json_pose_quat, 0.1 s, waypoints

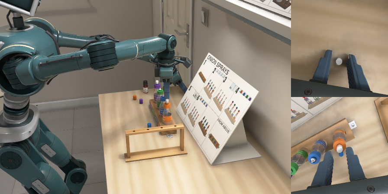R 564 -171 1017, 0 0 -100, -26 -97 0, 24. L 736 156 868, 57 -6 -82, -11 -99 0, 27. Base. Camera 301 -1313 1575, 14 89 -44, 98 -17 -4
{"right": {"position": [0.564, -0.171, 1.017], "rotation": [0.000, 0.991, -0.131, 0.000], "gripper": 0.024}, "left": {"position": [0.736, 0.156, 0.868], "rotation": [0.017, 0.952, -0.054, 0.300], "gripper": 0.027}, "base": [0.000, 0.000, 0.000]}

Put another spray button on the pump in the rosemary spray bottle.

{"right": {"position": [0.564, -0.172, 1.017], "gripper": 0.023}, "left": {"gripper": 0.000}}
